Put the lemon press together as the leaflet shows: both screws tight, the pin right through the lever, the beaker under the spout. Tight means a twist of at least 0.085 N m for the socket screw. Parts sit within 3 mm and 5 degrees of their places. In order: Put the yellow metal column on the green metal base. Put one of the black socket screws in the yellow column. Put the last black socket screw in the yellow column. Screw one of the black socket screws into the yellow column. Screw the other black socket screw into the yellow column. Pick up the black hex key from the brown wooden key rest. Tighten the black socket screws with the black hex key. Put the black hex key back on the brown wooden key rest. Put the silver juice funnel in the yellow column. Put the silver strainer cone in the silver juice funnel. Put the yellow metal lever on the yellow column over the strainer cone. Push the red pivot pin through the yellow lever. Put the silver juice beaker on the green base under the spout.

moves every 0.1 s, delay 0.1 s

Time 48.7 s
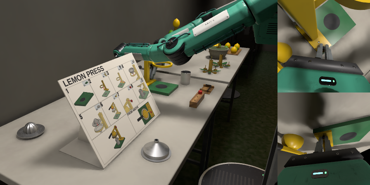C522 R518615585469586459581501441009e613536648 L507614562552585506511500401009e543548493

R504498499500491499500 L502498500500488501500
R503498497500475500500 L501499499500467500500
R502499497500465500500 L500500500501455500500
R503500498500457500500 L500500500501449500500
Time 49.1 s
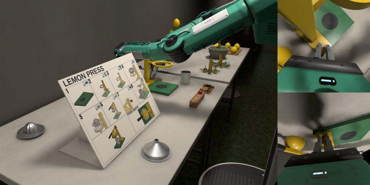C522 R519614585472586457584500446016e613536648 L507614563551586509519499402016e543550491

R504499498500451500500 L500499501500446500500
R504499499500447500500 L499499502500446500500e523531457
R503499500500445500500 L499499501501446500500
R503499500500448500500 L499499500501450500500
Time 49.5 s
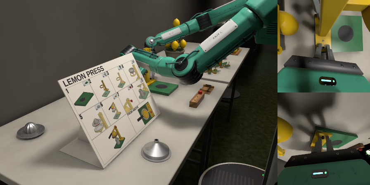C522 R520615585507586449599500514016e601537635 L507614563528586542583500445016e552566469

R504499500501455501500 L499499500501460500500
R504498501501469501500 L500498501501474500500
R503499502501485500500 L502499502500488499500
L501499502
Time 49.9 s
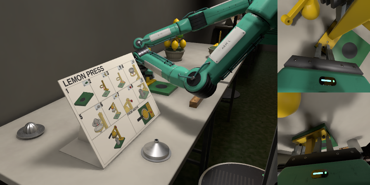C522 R521614585538585464568500573016e587534612 L506614563498585552600500504016e562575460

hold
hold
hold
R501499500501517501484 L502499500500514501484
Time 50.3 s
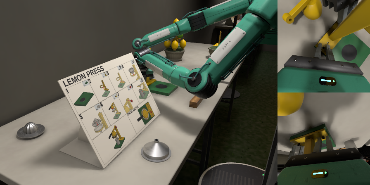C522 R520615585538585465567500574016e587534611 L506614564498586552600499505016e562575460

R499499500501535501500 L503500500500529501500
R500499501500547501500 L503500501499542501500
R498499500500554501500 L504500500499551501500
R499499501500554500500 L503500499500554500500
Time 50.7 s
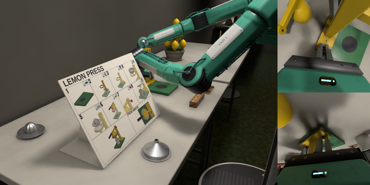C522 R520615584519586453593500538009e596536628 L506614563517586548594500466009e555569464

R499498502499553500500 L503500499500556500500
R500498502499547500500 L503500498500554501500
R500498503499541499500 L502500498500552501500
R501498502500534499500e510496511 L502499498500546501500
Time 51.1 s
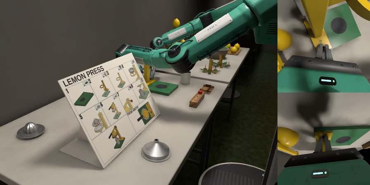C522 R518615584479586453592502462009e611536645 L507614563548586520539500408008e544554484

R502498502500526500514 L501499498501534501514
R503498501500506499507 L501499499501508501507
R503498499500486499500 L502499500500481501500
R501499497500472499500 L502500499500461500500
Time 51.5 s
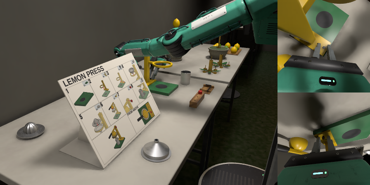C522 R518615586465586463574501433016e614535649 L507614563551586496493500400017e543545499

R502500497500464499500 L500500500501451500500
R502499498500456500500 L499500500501447500500
R503499499500450500500 L500499501501445500500
R504499499500447500500 L500499501501444500500
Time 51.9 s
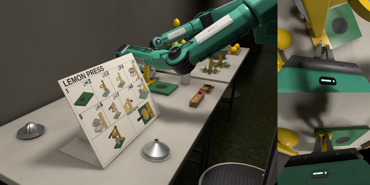C522 R519615585489586450598500479016e608537642 L507615563541586529558500418015e546559477

R504499499501445500500 L500499501501445500500
R504499500501449500500 L500499501501452500500
R503498501501458500484 L499499500501463500485
R503498502501486500500 L500499501501488500500
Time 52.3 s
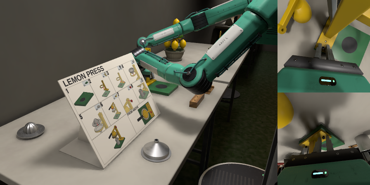C522 R520615585528586457583500555016e591535621 L506614563507586550599501485015e558572461

R501499501501519500500 L503500501500516500500
R500499500501542501500 L504500502499538500500
R499499500501552501500 L505500501499550500500
R498499501500555501500 L505500500500555500500
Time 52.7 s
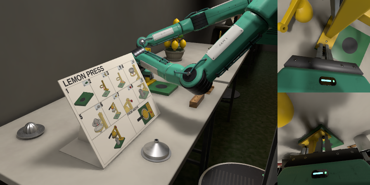C522 R520614585521586454591500542009e595535626 L506614563514586549596501471009e555570462

R498499501500553501500 L504501499500556500500
R499499501500548500500 L504501499500555500500
R500499502499543500500 L504501498500554500500
R500499501499536500500 L503501498500547500500
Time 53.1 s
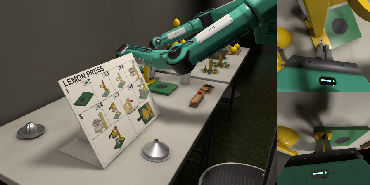C522 R518614585481586453593501464009e610536645 L507614563546586521542500409009e544554482

R501499501500529500514 L503500498500539500515
R502499500500510500507 L502500499500514501507
R502498499500489500500 L502500500501486501500
R501498498500474499500 L501499499501464500500
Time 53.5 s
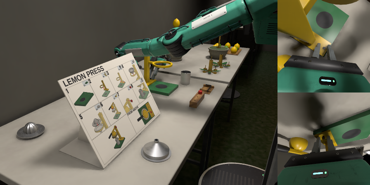C522 R518615586464586463573501432021e613533649 L507615563551586495492499400023e543544500

R502499496500465499500 L500499499501453500500
R503499497500457500500 L500499500501447500500e511533445
R504499498500451500500 L501499501501445500500
R504499499500447500500 L500499501501444500500
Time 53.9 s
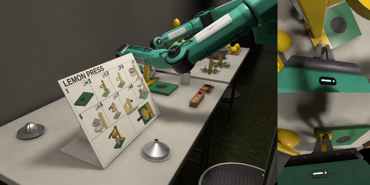C522 R519615585487586451597500476016e608535643 L507615563542586528555500416016e545558478

R503499500501445500500 L499499501501444500500
R503499500501449500500 L499499501501450499500
R502499500501456500484 L499499501501461499484
R502499501501479500500 L500499501501483500500
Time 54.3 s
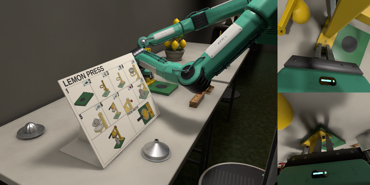C522 R520614585526586456586500552016e592534622 L506615564508586550598501482016e557571460

R500498500501513501500 L503499500500512500500
R500499499501538501500 L504499501499534500500
R499499499501551501500 L505500501499548500500
R499499499500555501500 L505499500499555500500
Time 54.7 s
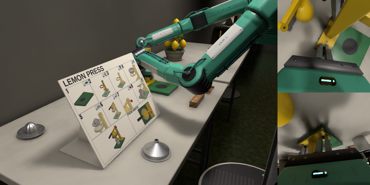C522 R520615585523586455589500545009e594534625 L506615564512586550597501475009e555569461

R499499500500553501500 L504499499500556500500
R499499500499548500500 L503499499500554500500
R499499500499544500500 L503500498500554500500
R500499500499537500500 L502499498500549500500
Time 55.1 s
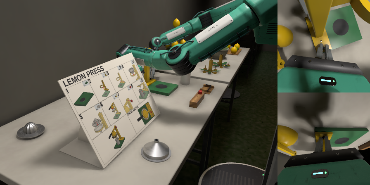C522 R518615585483586452595501467009e609535645 L507615563545586523546500411009e544555481

R500498500499529500500 L501499498501540500500
R501498499499514500514 L501499499501520501514
R502498499500493499507 L501499500501491501507
R503499498501476499500 L501500502501468501500
